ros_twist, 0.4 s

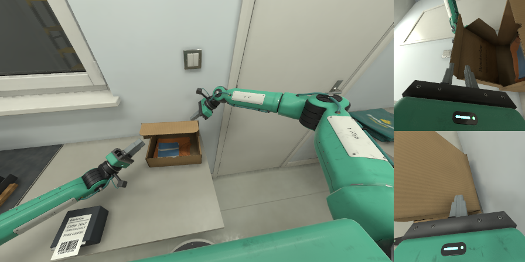R 723 -76 189, 13 69 -72, 99 -9 10, 0. L 545 172 221, 55 -78 28, 43 -3 -90, 26. Base. Camera 137 -12 646, 72 -11 -69, -15 -99 0

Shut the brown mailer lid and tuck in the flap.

right_twist: {linear: {x: 0.000, y: 0.000, z: 0.000}, angular: {x: 0.00, y: 0.00, z: 0.00}}
right_gripper: {position: 0.003}
left_twist: {linear: {x: -0.042, y: -0.003, z: 0.020}, angular: {x: 0.32, y: 0.09, z: 0.04}}
left_gripper: {position: 0.021}
cmd_vel: {linear: {x: 0.000, y: 0.000}, angular: {z: 0.000}}
